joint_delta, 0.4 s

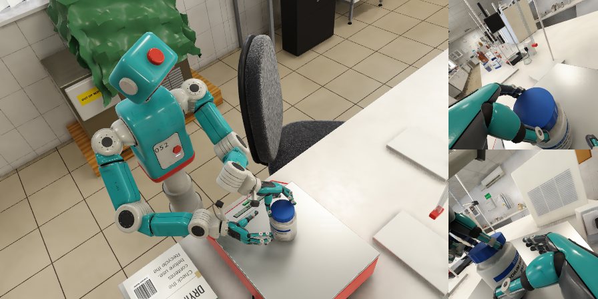R joints 51 18 -56 79 -152 14 -76, 466 57 201, 19 97 -13, 98 -20 0, 63, tips 10 -8 81, 14 69 82, 3 70 83, -8 70 80, -19 69 68. L joints 66 -1 -31 70 -19 -112 97, 476 112 232, 41 0 -91, -19 -98 -9, 56, tips 10 2 82, 16 -66 83, 4 -62 83, -6 -28 37, -15 -27 33. Torso joints 415. Camera 869 -205 1001, -62 31 -72, 58 80 -16

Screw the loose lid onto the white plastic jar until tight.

L499500501499500501501485t499490501i500503501m500506500r500501500l500500500
